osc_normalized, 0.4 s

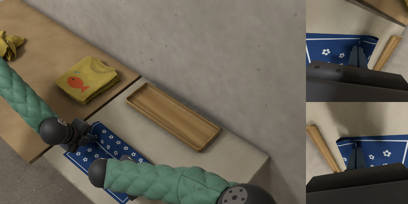R 606 -57 23, 61 1 -80, -80 -1 -61, 2. L 604 168 22, 60 1 -80, 80 1 60, 2. Camera 148 -572 1156, 48 46 -75, 68 -74 -1

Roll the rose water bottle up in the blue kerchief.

[0.078, 0.003, -0.021, -0.003, -0.010, -0.001, 1.00, 0.081, 0.004, -0.019, 0.002, -0.005, 0.001, 1.00]
